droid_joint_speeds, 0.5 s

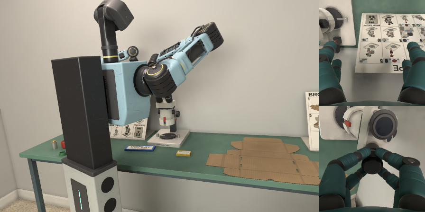R joints 124 21 -106 122 78 -67 72, 436 26 1071, 56 17 -81, 65 51 56, 6, tips 20 -9 129, 19 13 129, -19 15 130, -19 -13 130. L joints 104 61 -83 107 102 -106 -22, 438 265 1099, 0 0 -100, -33 94 0, 112, tips 18 66 131, 19 -66 131, -19 -66 132, -19 66 131. Torso joints 702. Base. Camera -534 -733 1262, 75 63 -20, 63 -77 -7

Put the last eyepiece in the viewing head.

[-0.02, -0.01, -0.01, -0.02, -0.02, 0.01, 0.00, 1.00, 0.000, -0.025, 0.011, 0.000, 0.028, 0.015, 0.000, 0.029, 0.016, 0.000, -0.031, 0.016, 0.00, 0.00, 0.00, 0.00, 0.00, 0.00, 0.00, 0.00, 0.000, 0.000, 0.000, 0.000, 0.000, 0.000, 0.000, 0.000, 0.000, 0.000, 0.000, 0.000, 0.000, 0.000, 0.000, 0.000]
